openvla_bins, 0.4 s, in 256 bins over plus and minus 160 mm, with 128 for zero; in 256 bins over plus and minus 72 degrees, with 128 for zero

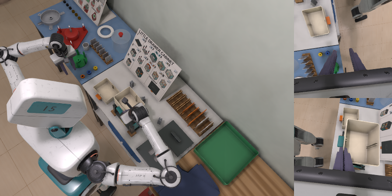R -122 82 1278, -35 3 94, 78 -54 31, 2. L -462 -168 1356, -5 45 89, -78 54 -32, 44. Base. Camera 1402, 5 -45 -89

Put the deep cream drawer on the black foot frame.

129 140 138 128 128 128 0 128 128 128 128 128 128 88 128 128 128
